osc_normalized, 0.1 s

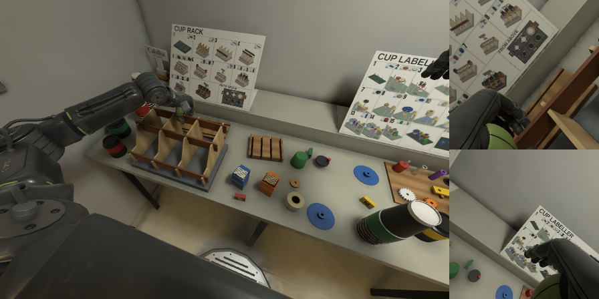R 475 -240 433, 0 0 -100, 100 0 0, 96, tips 15 -12 123, 21 106 124, 4 106 125, -13 107 122, -28 104 102. L 528 349 140, 4 11 -99, -98 18 -2, 23, tips 15 -27 124, 21 -65 126, 4 -65 125, -13 -65 121, -27 -66 109. Base. Head 20 52. Camera 93 26 602, 58 21 -79, 34 -94 0

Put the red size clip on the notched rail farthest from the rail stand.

[0.000, 0.000, 0.000, 0.000, 0.000, 0.000, -1.00, 0.000, 0.000, 0.000, 0.000, 0.000, 0.000, 0.000, 0.000, 0.000, 0.000, 0.000, 0.000, 0.000, 0.000, 0.000, 0.000, 0.000, 0.000, 0.000, 0.000, 0.000, 0.55, 0.000, -0.007, 0.001, 0.000, 0.000, 0.000, 0.000, 0.000, 0.000, 0.000, 0.000, 0.000, 0.000, 0.000, 0.000, 0.000, 0.000, 0.000, 0.000, 0.000]
